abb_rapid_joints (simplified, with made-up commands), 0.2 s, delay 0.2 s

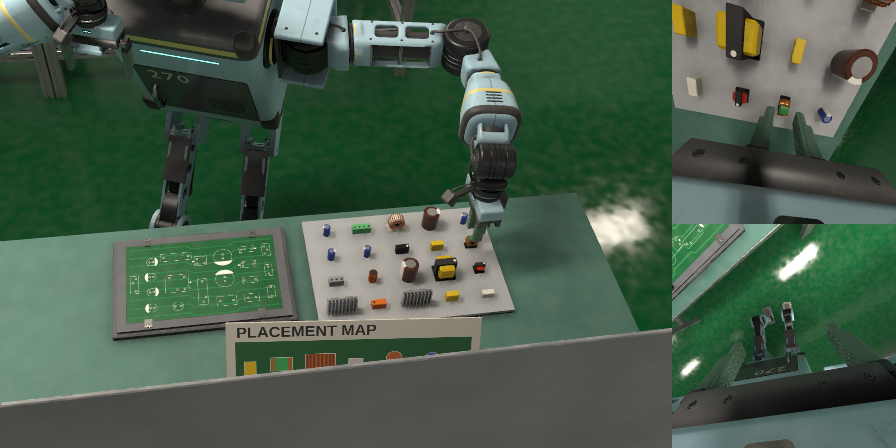R joints 129 27 -51 129 -51 115 -65, 269 -129 1149, 0 0 -100, 0 -100 0, 110. L joints 100 105 -79 93 -86 84 -81, 306 672 914, 0 0 -100, -94 -34 0, 26. Torso joints 399. Base. Camera 1500 529 2267, -64 -8 -76, -19 98 6
T_ROB_R: MoveAbsJ [128.7,27.3,-50.5,129.3,-50.7,115.2,-65.2], v10, fine, tool0;
T_ROB_R: g_MoveTo 110.0;
T_ROB_L: MoveAbsJ [100.5,104.8,-79.4,93.1,-86.1,84.2,-81.4], v10, fine, tool0;
T_ROB_L: g_MoveTo 26.1;
Set_torso [399.0];
Set_base [0.0,0.0,0.0];

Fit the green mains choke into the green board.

T_ROB_L: MoveAbsJ [98.9,104.3,-81.8,93.0,-86.0,80.2,-81.2], v80, fine, tool0;
Set_base [-0.1,0.2,0.0];
